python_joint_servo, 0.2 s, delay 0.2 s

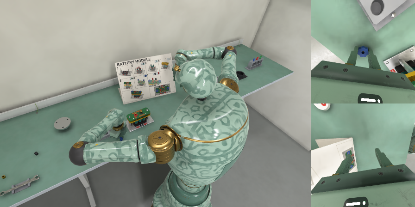R joints 117 66 -110 117 -116 101 -57, 429 -316 148, 0 0 -100, -97 25 0, 70. L joints 90 52 -103 118 103 -90 119, 412 225 18, 0 1 -100, 41 -91 -1, 30. Torso joints 314. Base. Camera -180 536 966, 49 -51 -71, -70 -71 2
right.servo_j([2.034, 1.144, -1.916, 2.034, -2.028, 1.770, -0.999])
right.gripper.move(0.070)
left.servo_j([1.567, 0.907, -1.798, 2.053, 1.792, -1.575, 2.073])
left.gripper.move(0.030)
torso.move(0.314)
base.move(0.000, 0.000, 0.000)

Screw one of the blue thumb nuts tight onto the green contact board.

left.servo_j([1.721, 0.933, -1.771, 2.114, 1.986, -1.690, 2.122])
left.gripper.move(0.018)
